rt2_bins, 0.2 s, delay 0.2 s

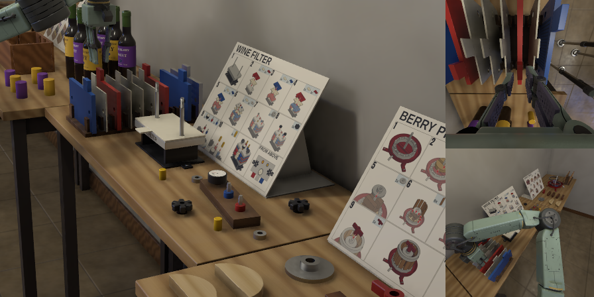R 571 152 190, -1 -1 -100, -89 -46 1, 23. Base. Camera 876 -1866 655, 3 94 -34, 100 -2 3

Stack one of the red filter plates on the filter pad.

0 128 129 127 128 128 128 206 128 128 128
